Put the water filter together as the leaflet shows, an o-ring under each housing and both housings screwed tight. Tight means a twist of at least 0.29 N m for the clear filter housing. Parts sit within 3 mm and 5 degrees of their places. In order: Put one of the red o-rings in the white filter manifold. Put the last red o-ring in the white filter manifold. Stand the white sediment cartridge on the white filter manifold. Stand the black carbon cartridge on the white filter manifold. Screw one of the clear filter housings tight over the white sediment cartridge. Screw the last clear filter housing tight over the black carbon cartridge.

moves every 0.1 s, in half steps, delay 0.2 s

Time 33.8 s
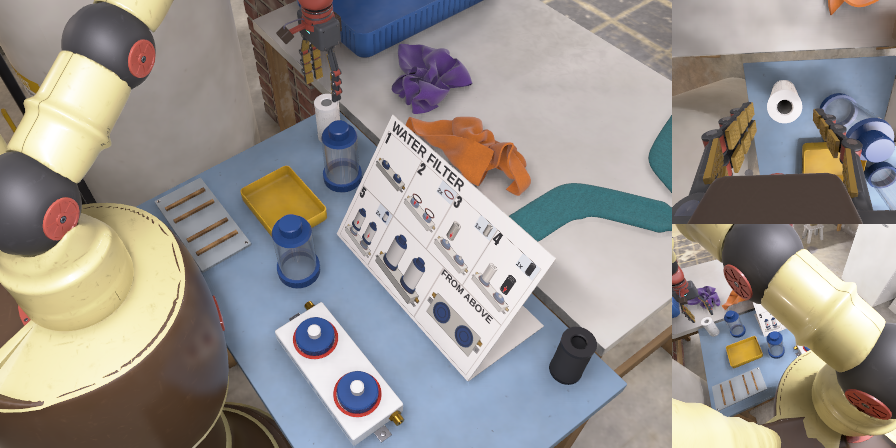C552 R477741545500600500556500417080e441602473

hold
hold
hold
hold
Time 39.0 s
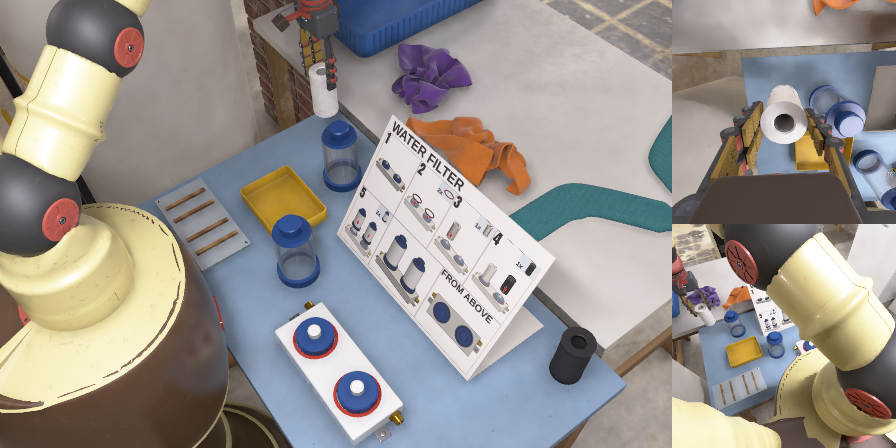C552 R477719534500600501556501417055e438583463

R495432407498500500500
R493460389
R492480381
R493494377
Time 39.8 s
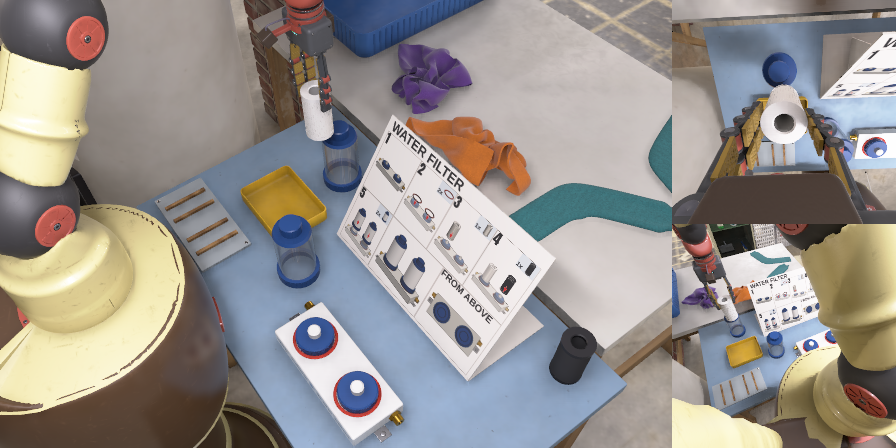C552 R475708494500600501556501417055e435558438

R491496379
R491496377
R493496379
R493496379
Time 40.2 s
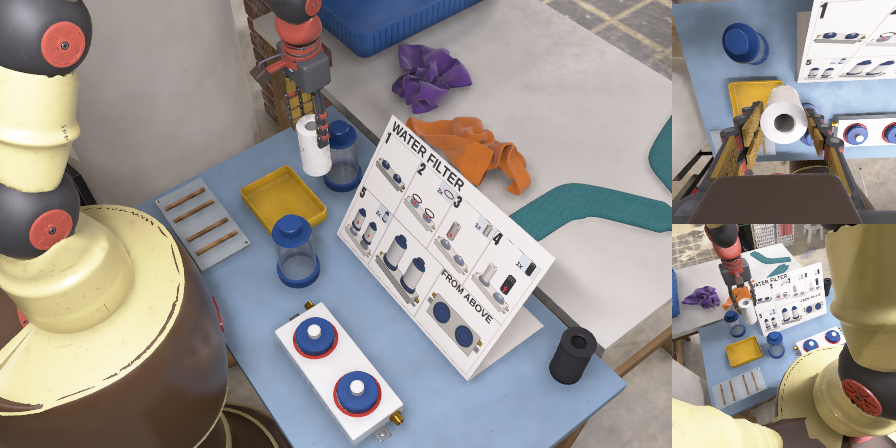C552 R474708470500600501556501417055e434551426

R493496379
R493496379
R493498379
R494506381
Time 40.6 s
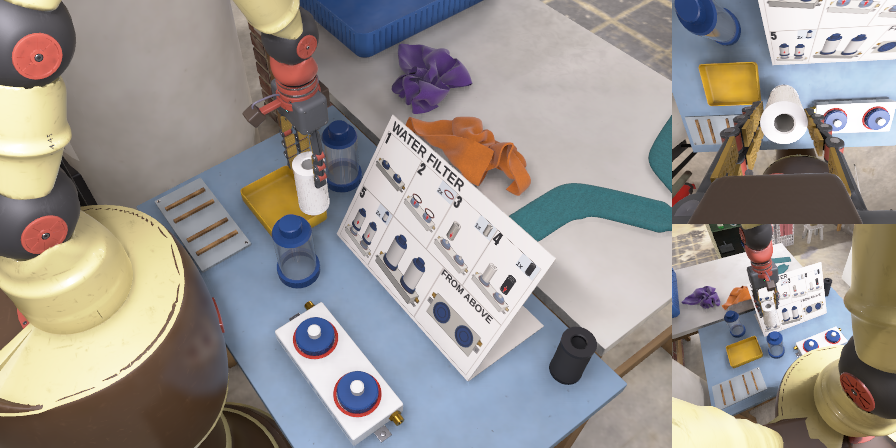C552 R473708446500600501556501417055e434546413

R492518383
R493538389
R495556397
R494568403498500500500
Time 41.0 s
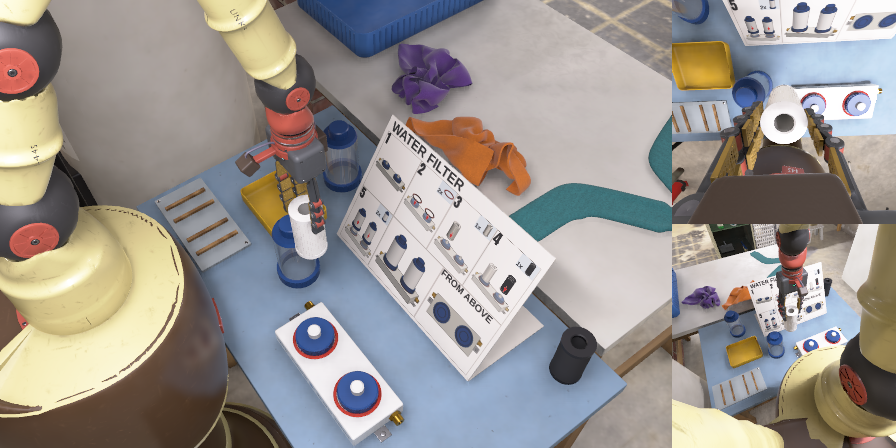C552 R472713420500600501556501417055e437546403

R495574409
R494578424
R496576442
R495566468
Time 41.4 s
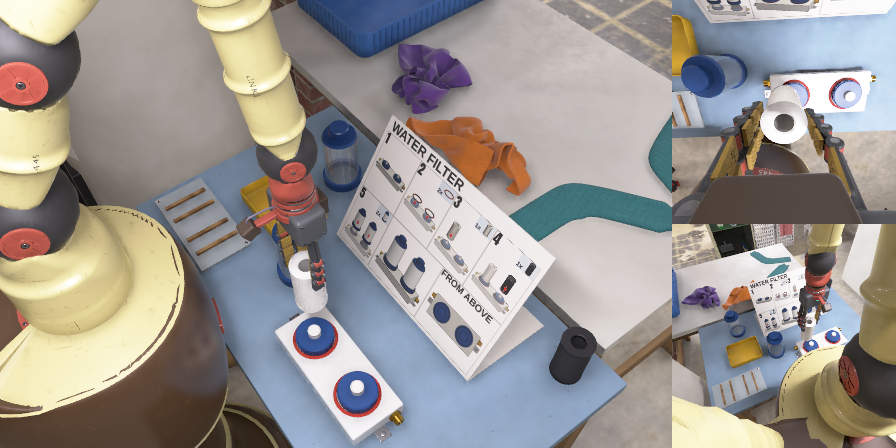C552 R472729403500600500556500417055e454555398

R498554488
R500540498
R500530500
R500516500
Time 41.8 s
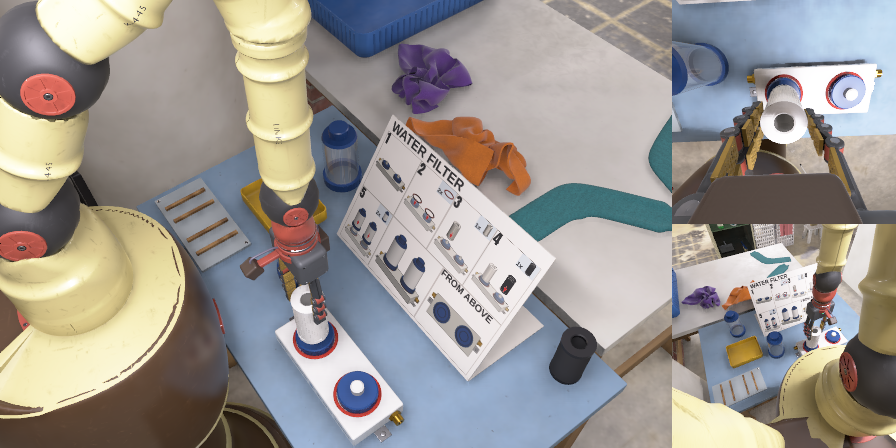C552 R472740400500600500556500417055e466565398

hold
hold
hold
R498500498500500500519
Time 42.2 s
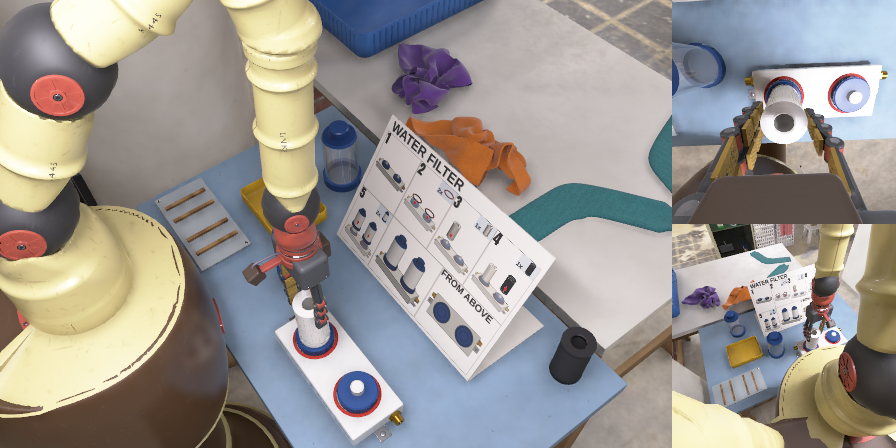C552 R472741401500600500556500417055e468568399

hold
hold
hold
hold
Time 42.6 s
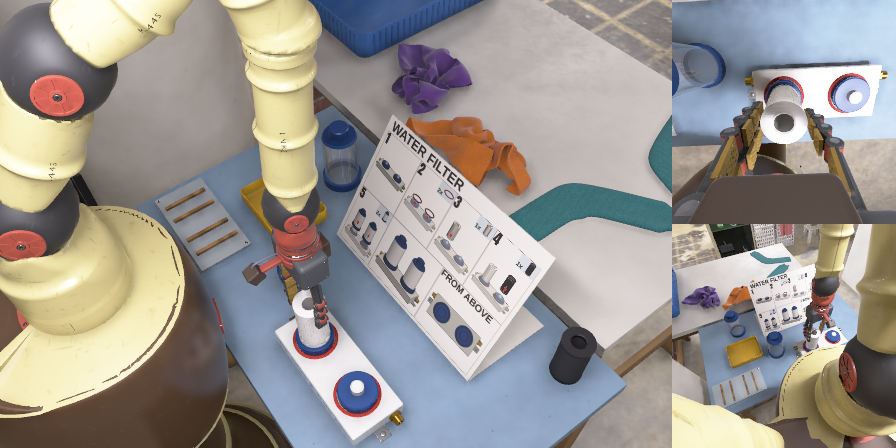C552 R472741401500600500556500417061e468568399

hold
hold
hold
R500484498500500500506
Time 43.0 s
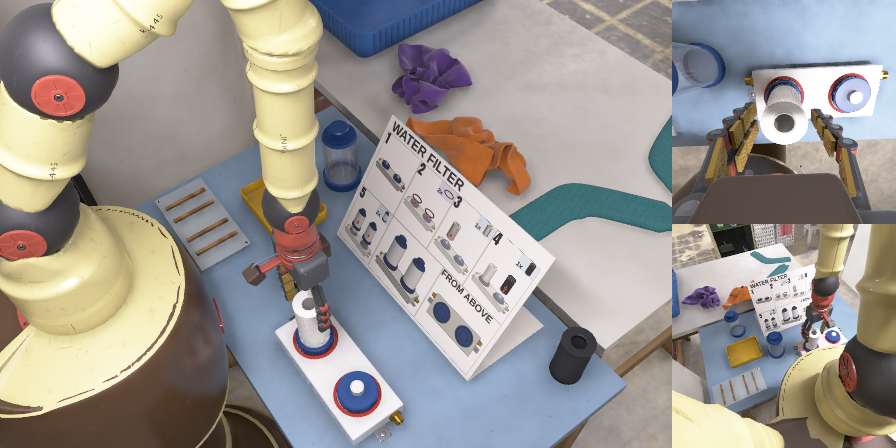C552 R472741401500600500556500417074e468568399

R502464498
R515444495500502500500
R535430491500504500500
R561430489500506500500e451456471
R589442486500506500500e472472471
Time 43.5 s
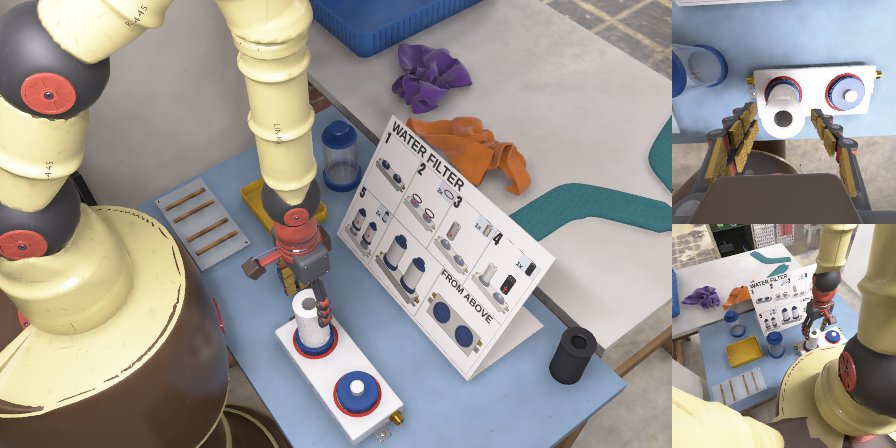C552 R475732400500600500555500417080e460559396

R605456482500506500500
R614462480500508500500
R612464481500508500500
R610464481500508500500
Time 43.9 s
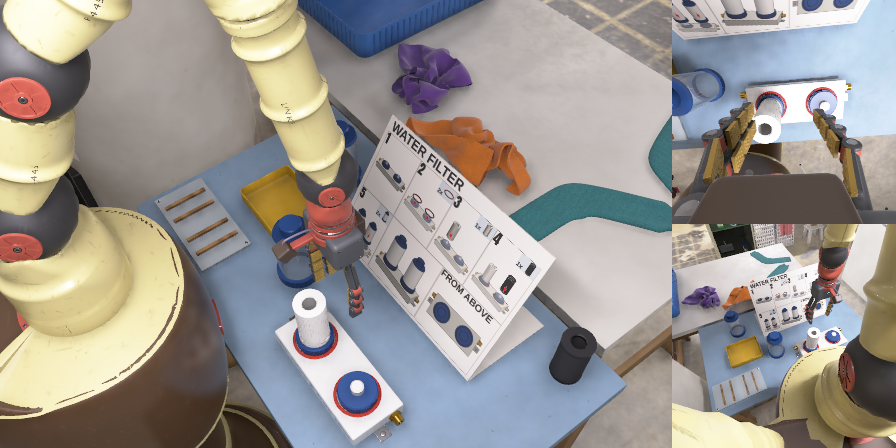C552 R491723398500600500552500415080e457556390

R609462482500508498500
R609462482500508498500
R609462482500508498500
R609464484498508498500
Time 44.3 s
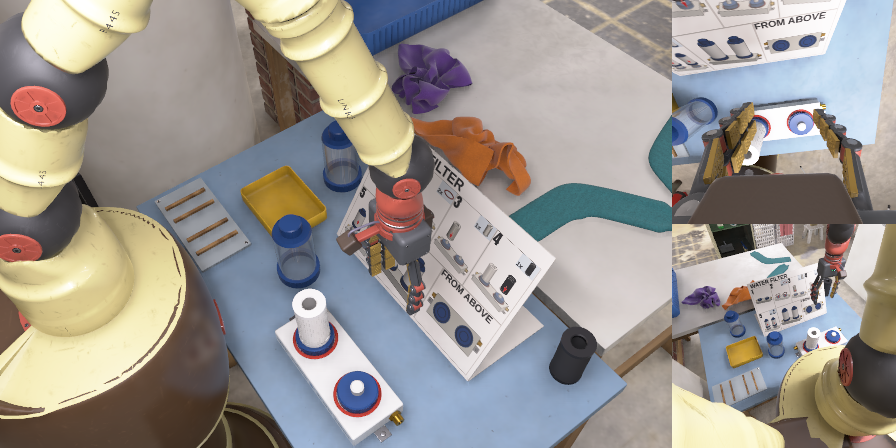C552 R517715394500600501546501411080e461558387

R609464484498508498500
R609464484500506498500
R609464482500506498500
R610468481500508498500
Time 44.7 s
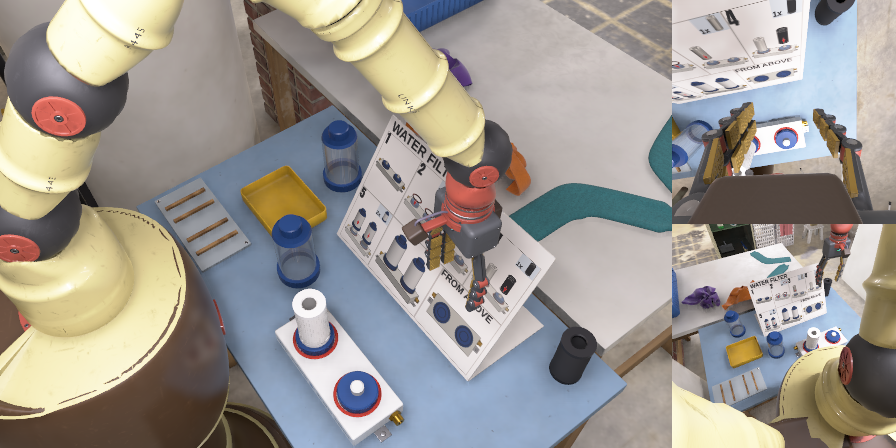C552 R537709391499600500542500409080e468563385

R611476483500508498500
R613486483500508498500
R613494483500508498500
R613500483500508498500
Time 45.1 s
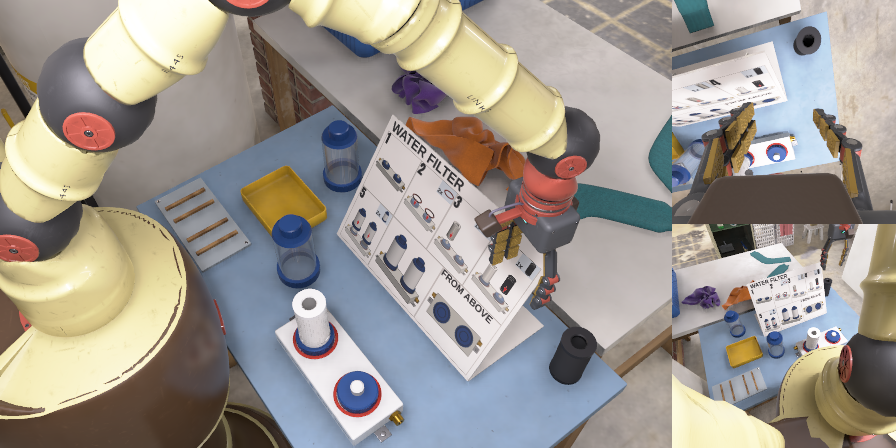C552 R563704388499600500537501407080e478573383

R597522486500508498500
R571558489499508496500
R540594494499508496500
R514610499499508496500
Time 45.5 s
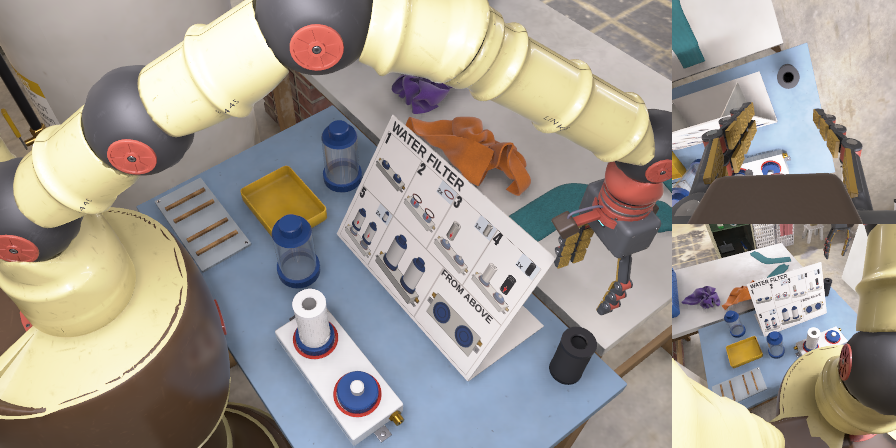C552 R582707385499600500532501405080e490590382

R498610502499508496500
R495600503499506496500
R494584501500504498500
R494562501500504498500
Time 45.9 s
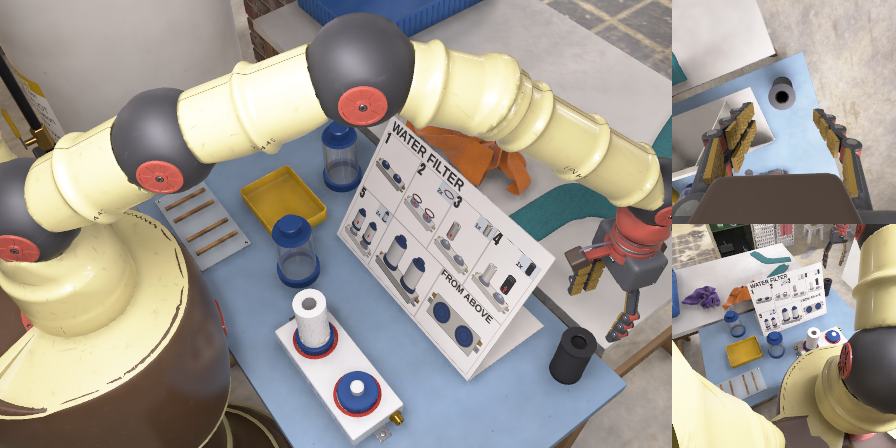C552 R586728384499600500527500404080e497604382

R496536501
R494514501
hold
hold
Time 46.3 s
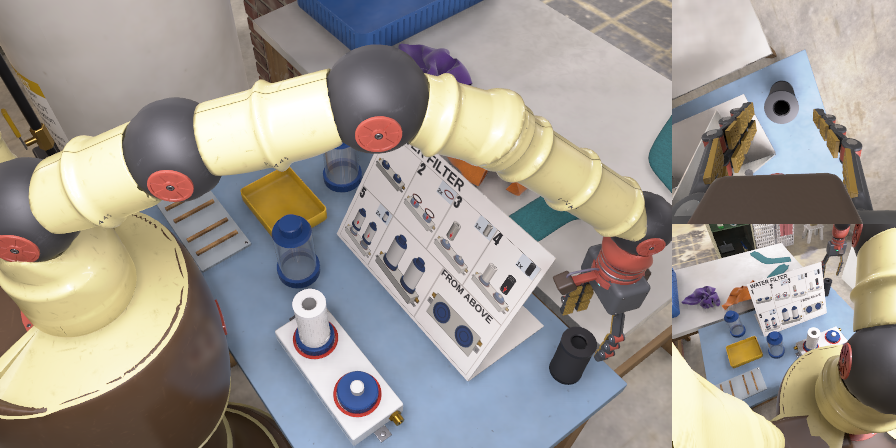C552 R586740384500600500524500403080e499610382

hold
hold
hold
R496496503
R497496505
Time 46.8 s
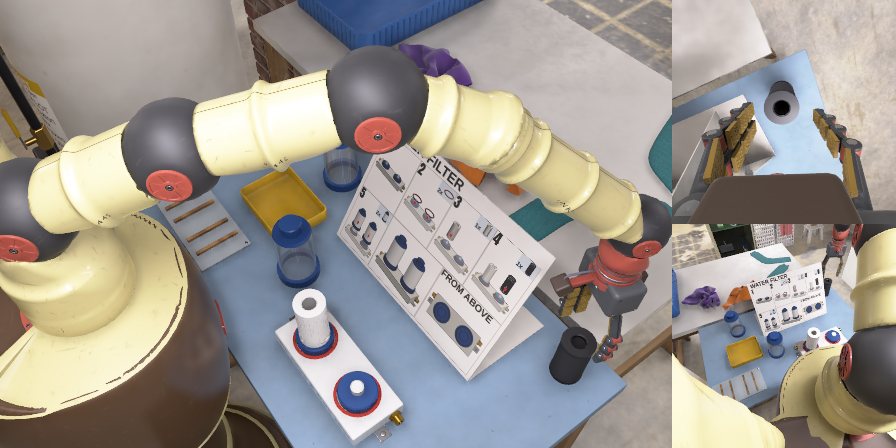C552 R586741384500600500525500403080e499610382

R497496505
hold
R496496503
hold
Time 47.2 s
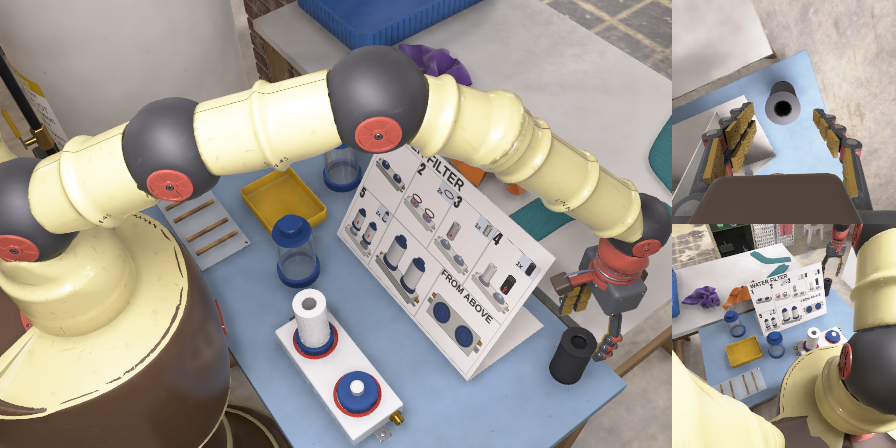C552 R586741385500600500525500403080e499610382

hold
R496510501
R496528501
R494544501
R496548503
R496544503502500500500
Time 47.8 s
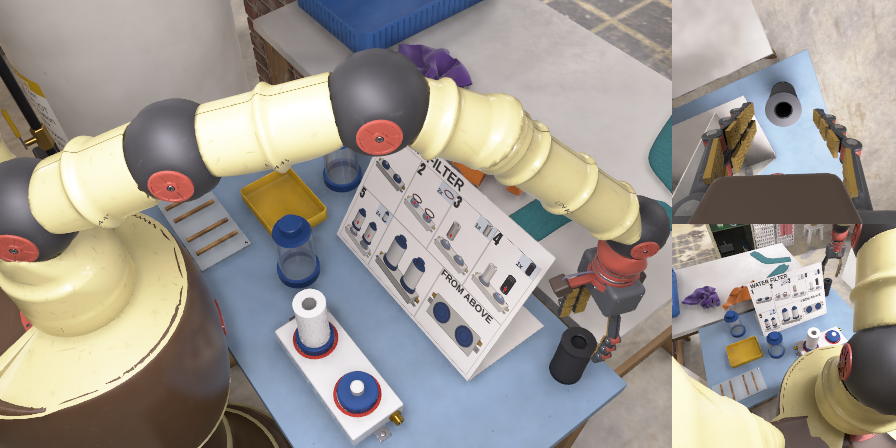C552 R586745385500600500525500403080e500614382

R496538503
R496524501
hold
hold
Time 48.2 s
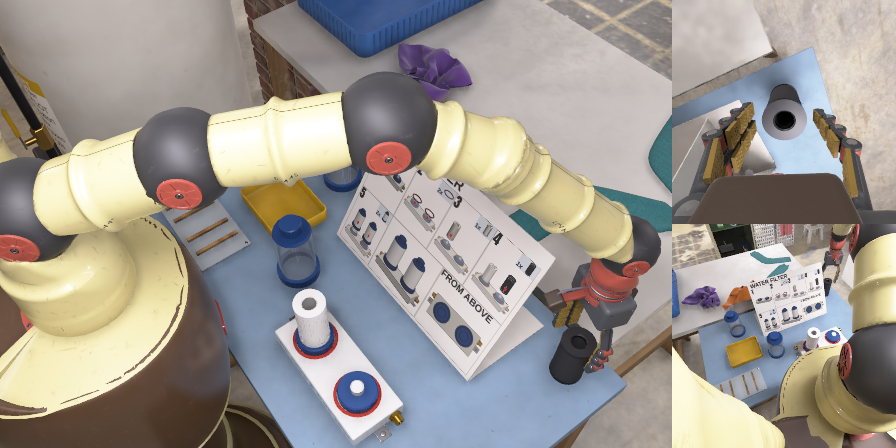C552 R586754385500600501524501403080e502620382

R496494501500500498468
hold
hold
hold
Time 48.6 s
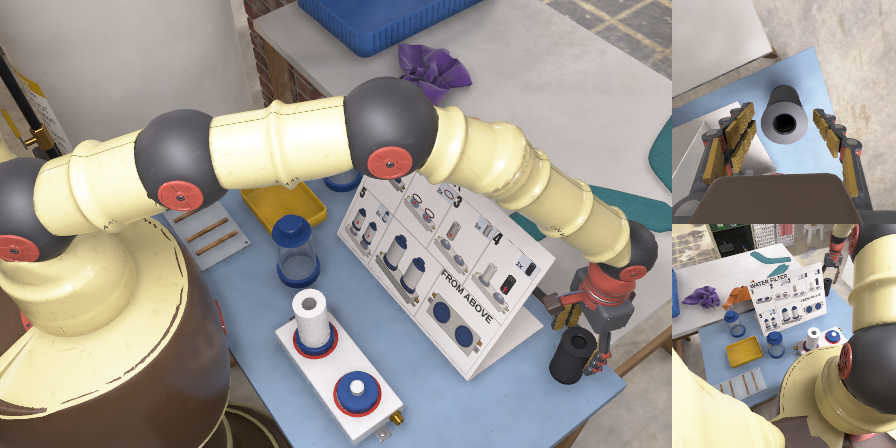C552 R586755385500600501524500403080e502620382

hold
hold
hold
hold
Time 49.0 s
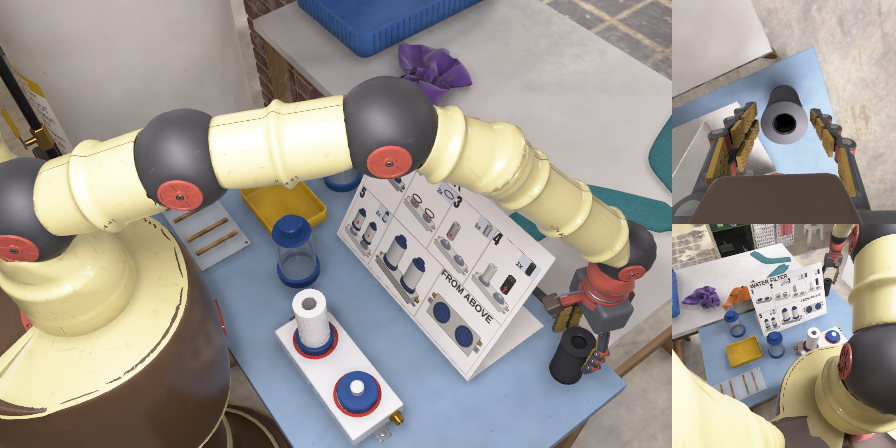C552 R586755385500600501524500403064e502620382

hold
hold
hold
R496482503500500500490
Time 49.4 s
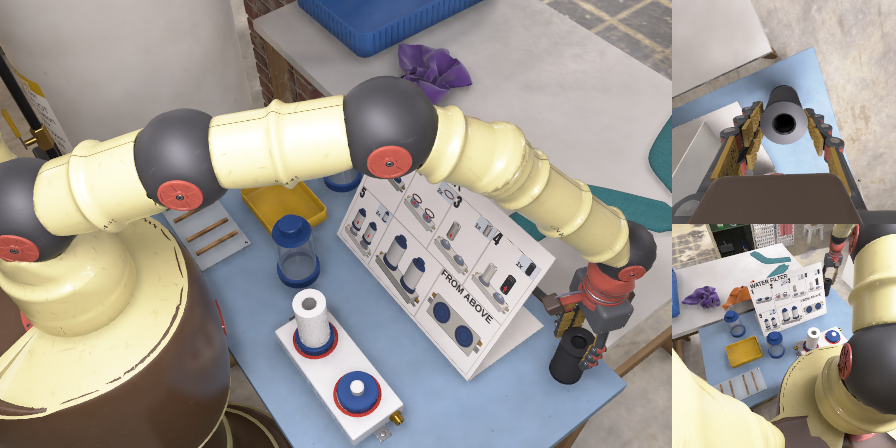C552 R586755385501600501524500403055e502620382

R496466503
R498444500
R496432501
R498434500
R498448500
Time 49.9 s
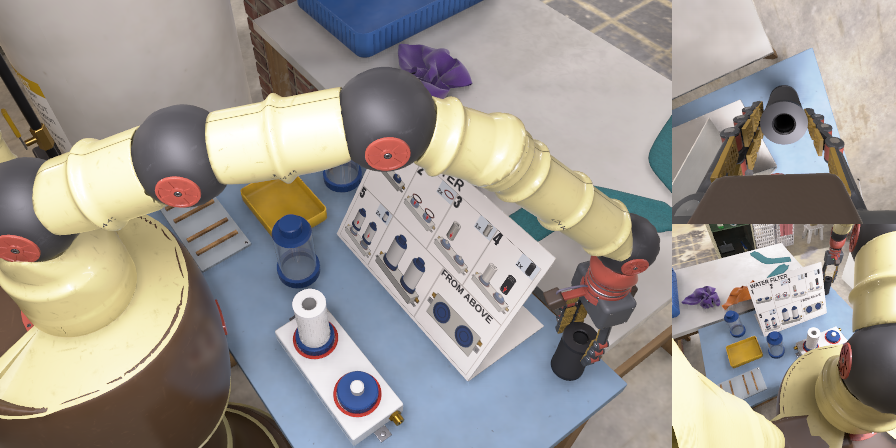C552 R586748385501600501525500403055e500613382

R496470501
hold
hold
R496476501
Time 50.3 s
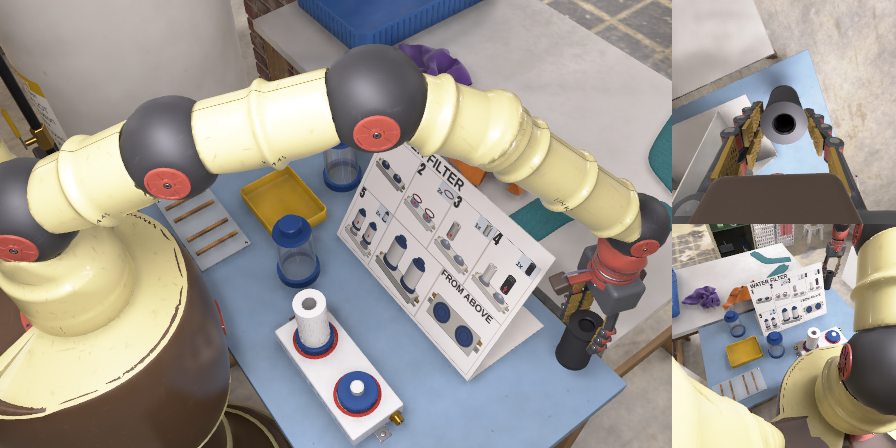C552 R586740385500600501525500403055e499609382

R494450501
R490420500
R484406499
R477394497
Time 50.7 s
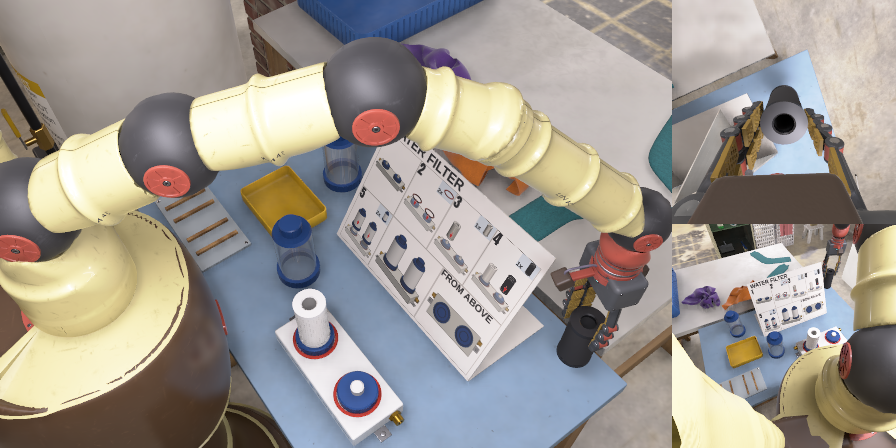C552 R585732385501600501525500403055e496603382

R467392497498500502500
R444402495
R421420494
R400446490
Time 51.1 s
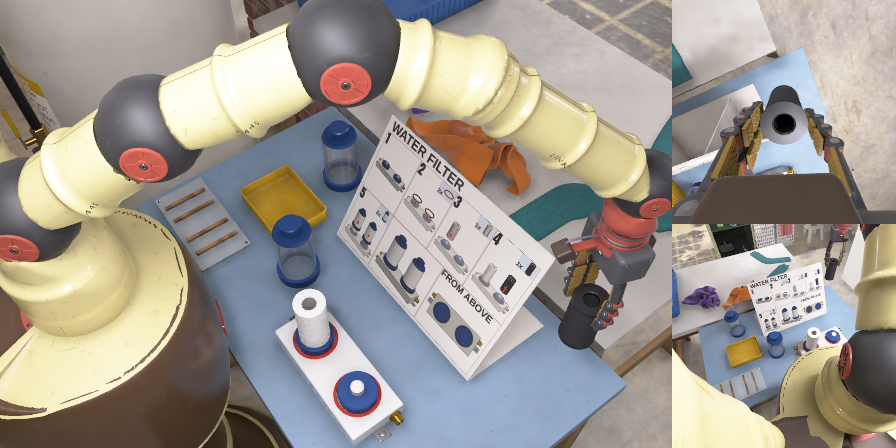C552 R579712384501600500525500403055e488587382

R389470488
R387498487
R389518488e469460496
R390530490e474470495
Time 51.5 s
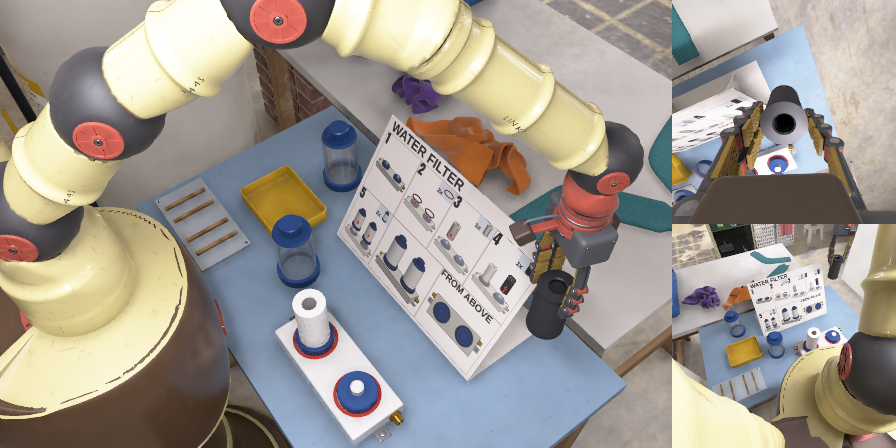C552 R558706382501600500524500403055e475570381

R392534490e476476495
R389536488e478484494
R389532488
R391532488
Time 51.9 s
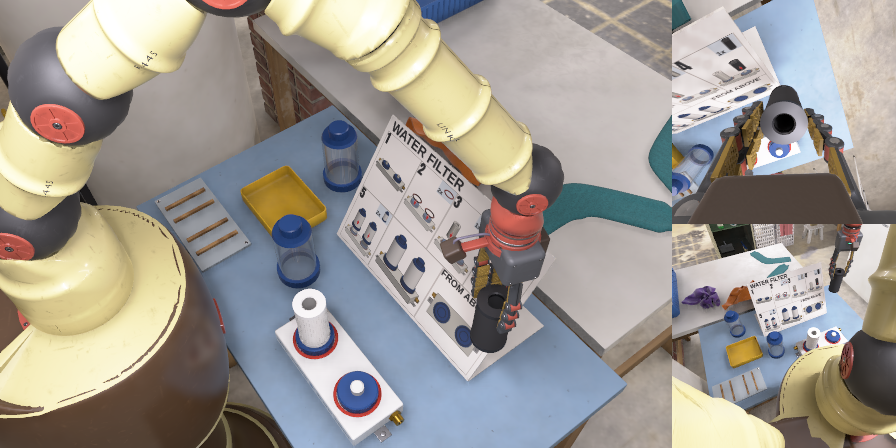C552 R539712379501600500525500403055e468563379

R391534488
R391534488
R392534490
R392536490
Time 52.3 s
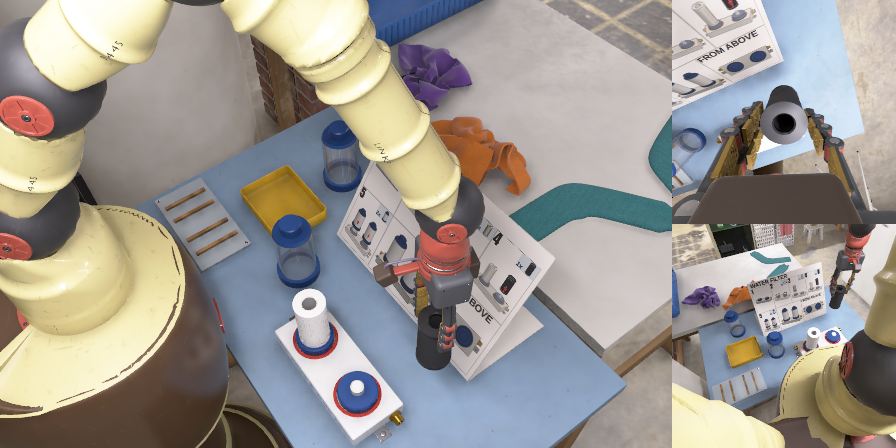C552 R515721376501600500524500403055e463560378

R396536489
R412544492
R437550493
R467550497
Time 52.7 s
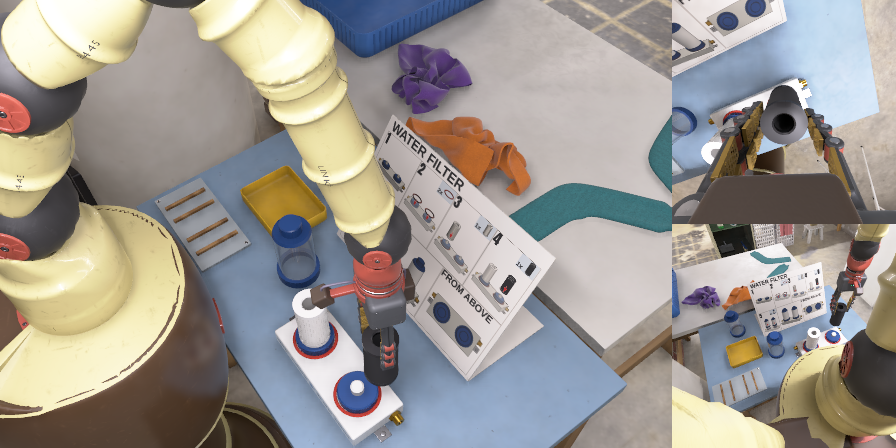C552 R495729373501600500524500403055e461561375

R487544499
R496534501
R498526500
R496512501
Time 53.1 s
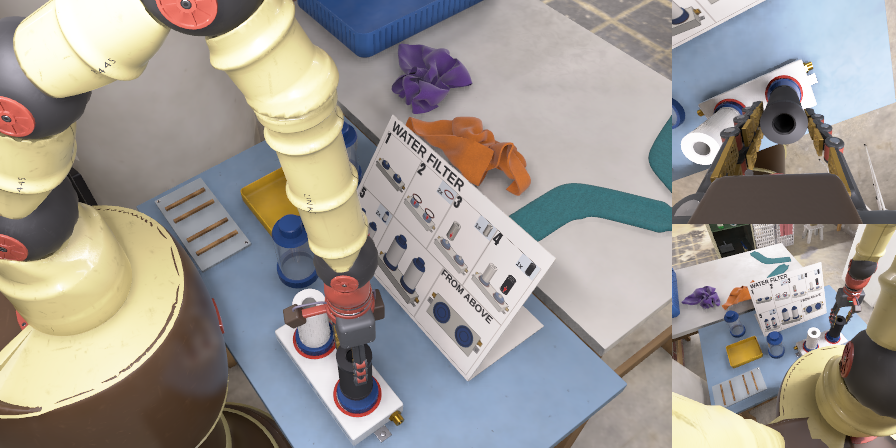C552 R491739373500600500525500403055e468568374

hold
hold
hold
hold
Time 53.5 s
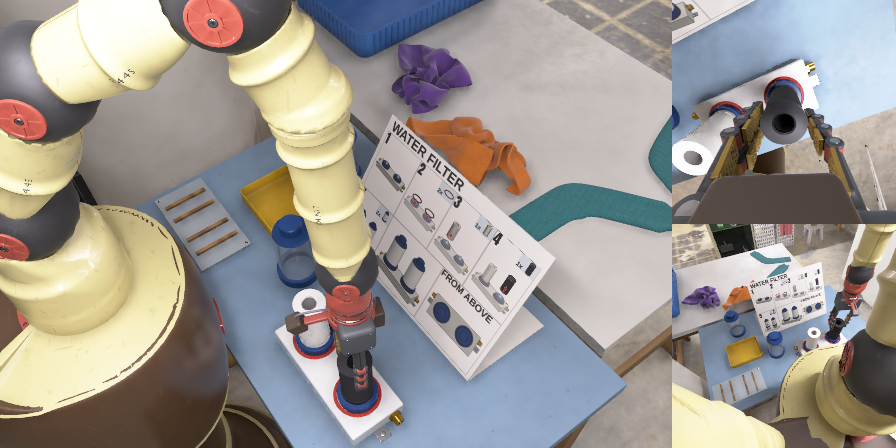C552 R491741373500600500524500403055e470570374

R498498500502500500519
hold
hold
hold
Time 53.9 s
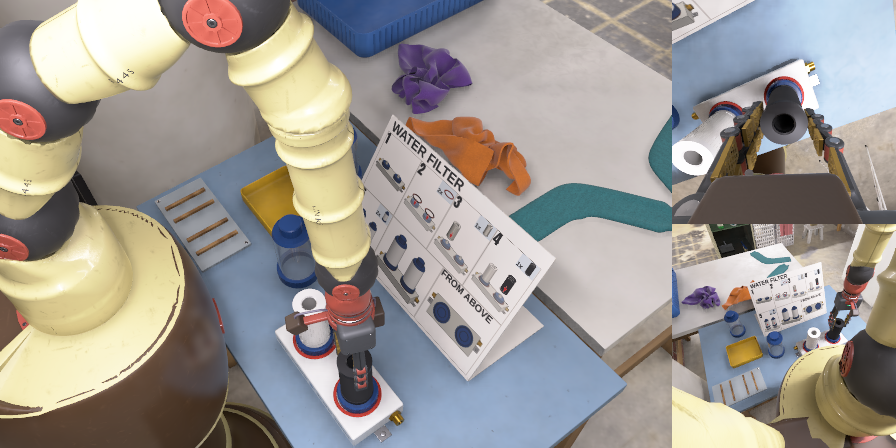C552 R491741373500600500524500403055e470570374

hold
hold
hold
hold
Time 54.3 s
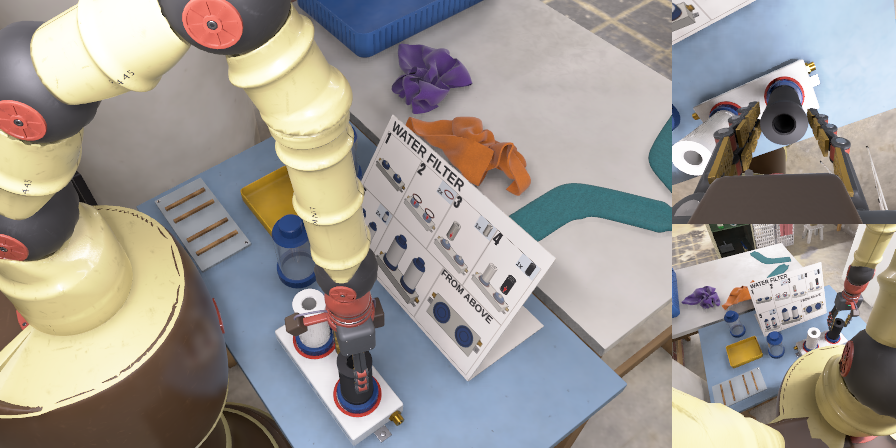C552 R491742373500600500524500403074e470570374

R496486501500498500492
R496468503500494500500
R495448513500488500500
R488436529500480500500
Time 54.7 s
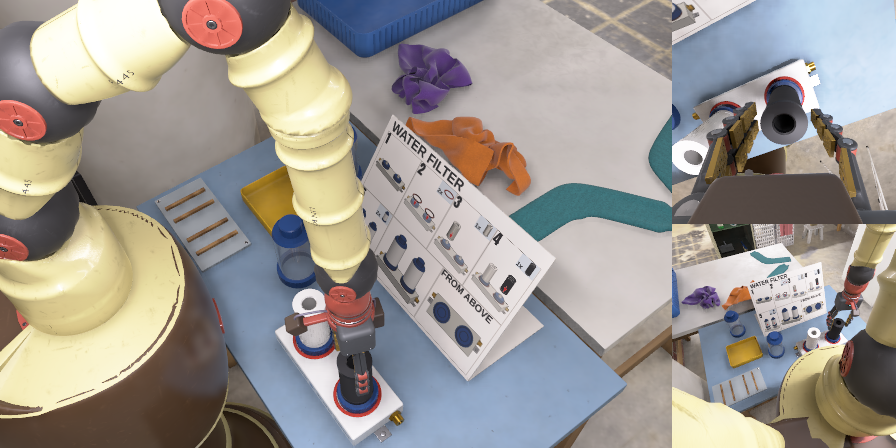C552 R490740373500600500525500403074e468568374

R480442549500472500500
R471464567500466500500
R465484579500464502500
R466492583500462500500
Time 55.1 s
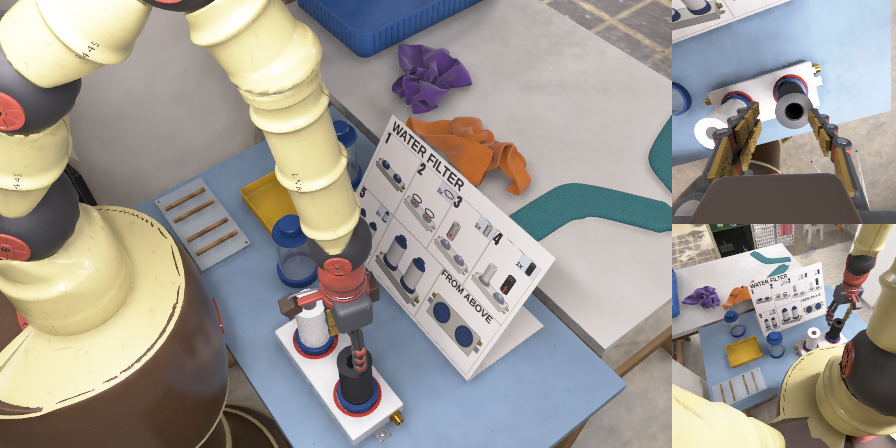C552 R487729382500600500543500410066e459559381

R466496585500462500500
R464496583502462500500
R466494583502462502500
R464494583502462502500
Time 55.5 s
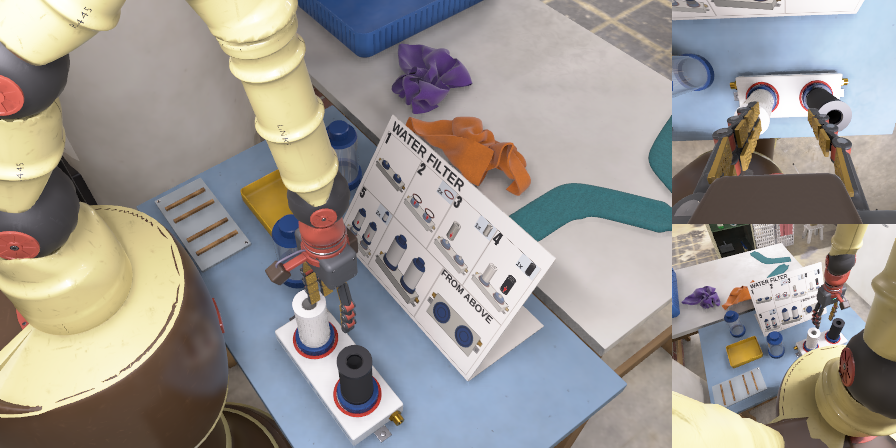C552 R481728397500600499562499422066e455557393

R466496583502462502500
R466496583502462500500
R466494583502460500500
R466494583502462502500
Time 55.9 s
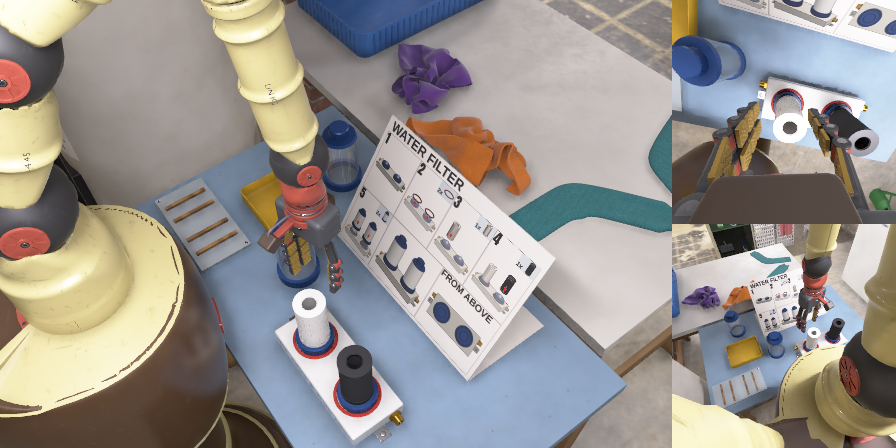C552 R474728413500600499581500441066e450557405

R466494583502462502500
R466496583502462502500
R467496576502464502500
R471496569502468502500
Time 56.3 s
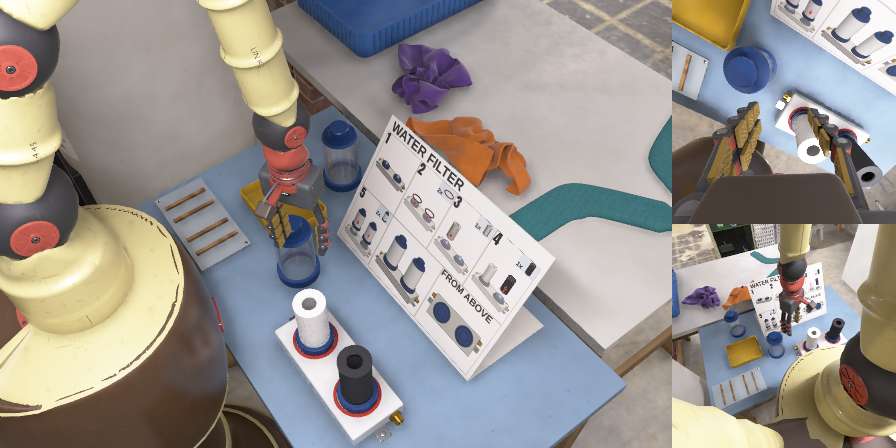C552 R466727432500600499595499468066e444557416

R479496555502474502500
R484496540502480502500
R490496522502488500500
hold
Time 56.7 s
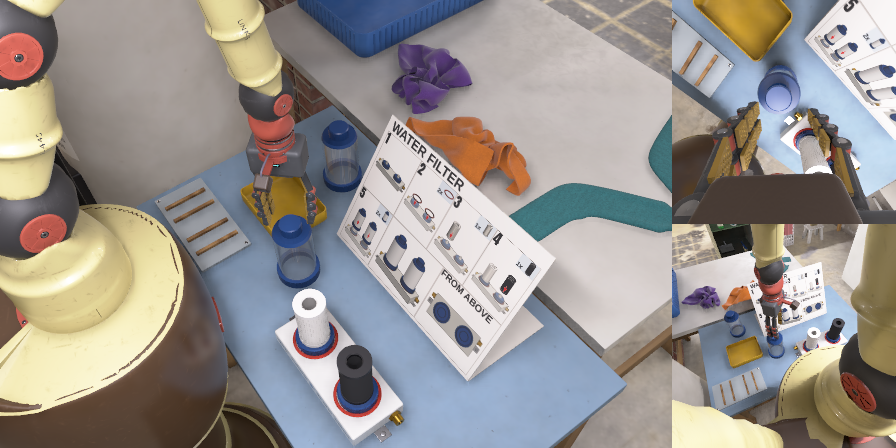C552 R462726445500600499599500487066e439557423

hold
hold
R498498498
R498500498
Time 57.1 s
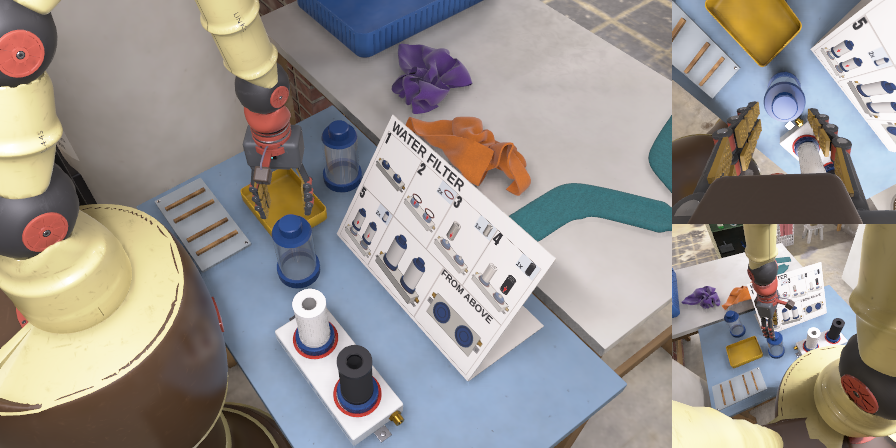C552 R461726446500600500599500489066e439557424

R498514498
R500530498
R499542496
R500542498
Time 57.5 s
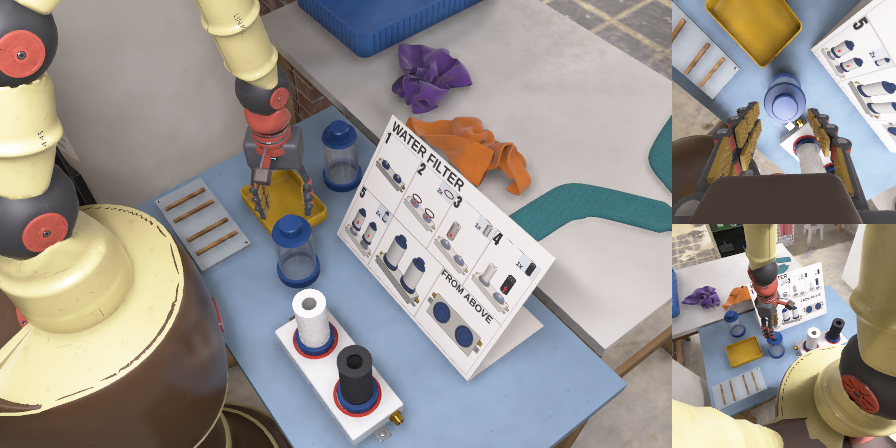C552 R461730446500600500599500489066e441560426

R499538496
R499530496
R497516496
hold
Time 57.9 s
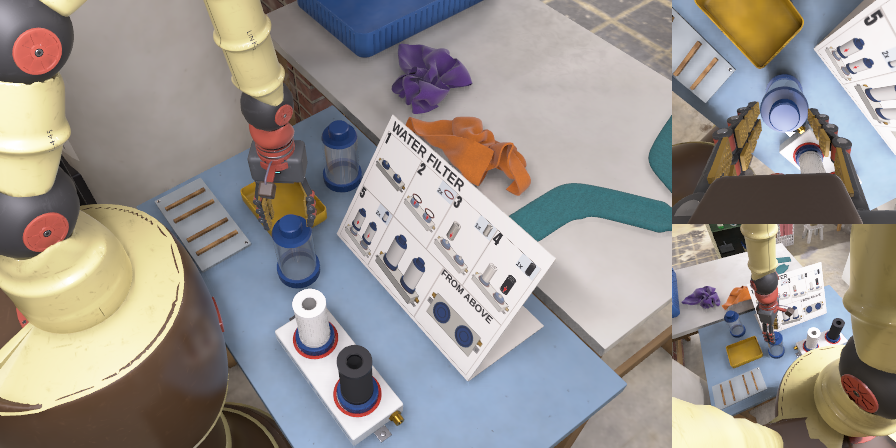C552 R461737446500600500599500489066e446566431

hold
R499496496500500500467
hold
R500498498
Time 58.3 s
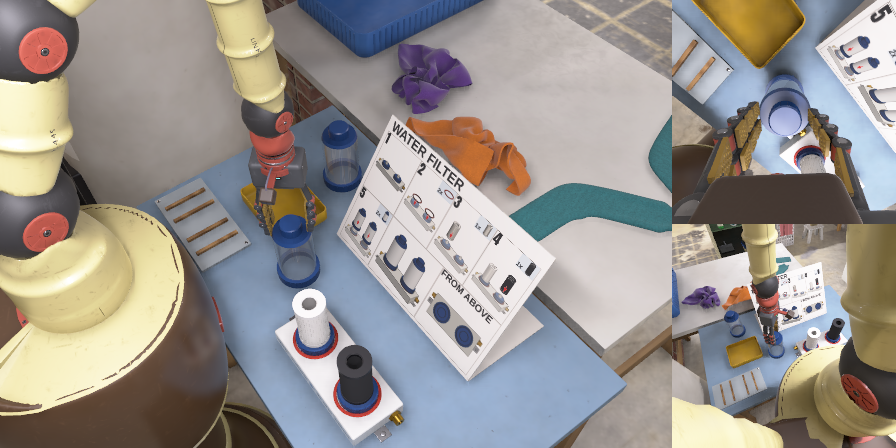C552 R461739446500600500599500489066e446567431

hold
hold
hold
hold
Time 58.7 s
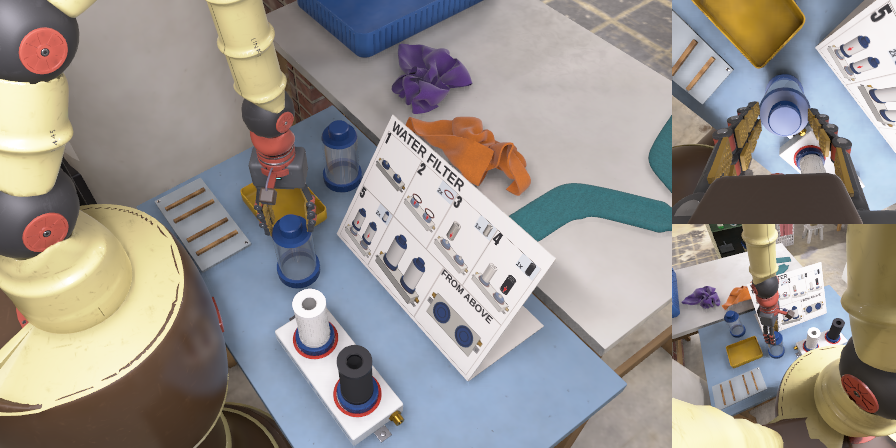C552 R461739446500600500599500489066e446567431

hold
hold
hold
hold
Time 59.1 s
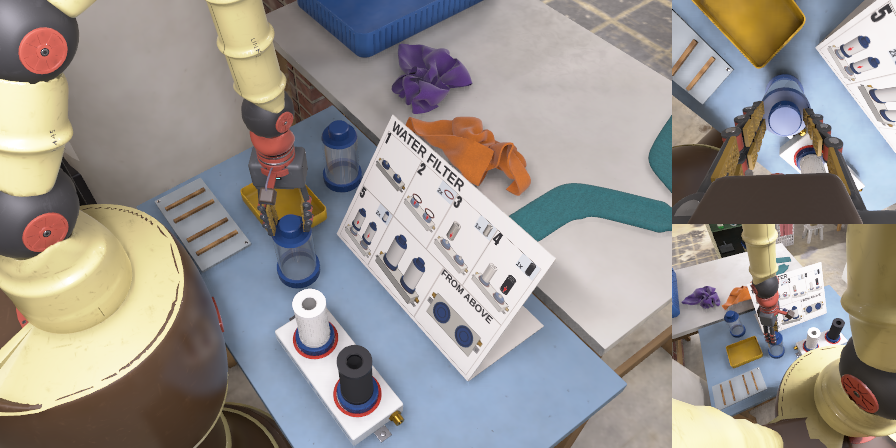C552 R461739446500600500599500489045e446567431

hold
R499494496
R499478496
R500460498
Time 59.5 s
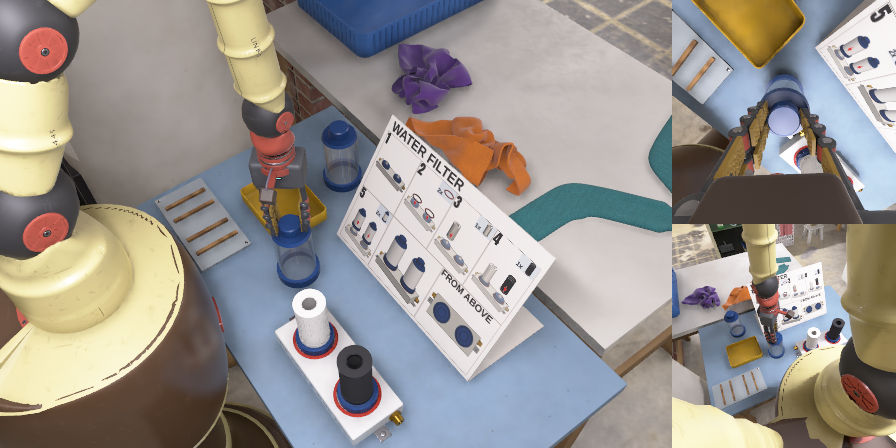C552 R461739446500600500599500489043e446567431

R500442498
R497434496
R498440498
R500456498
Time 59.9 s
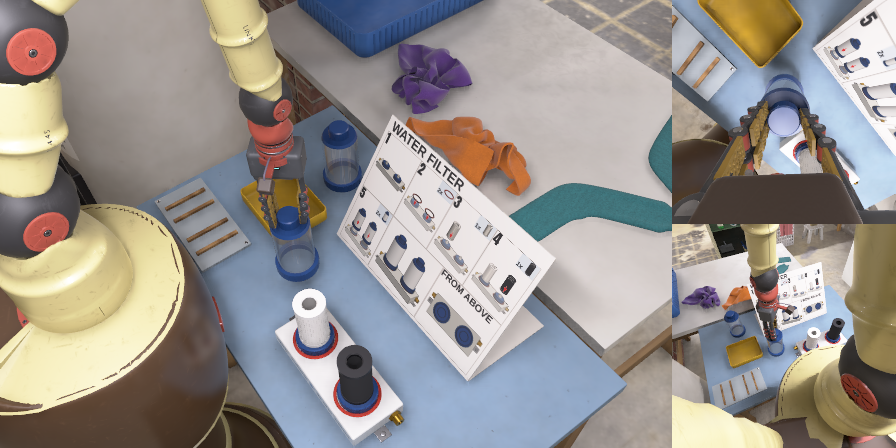C552 R461729446500600500599500489042e440559426

R500478498
hold
R500496498
hold
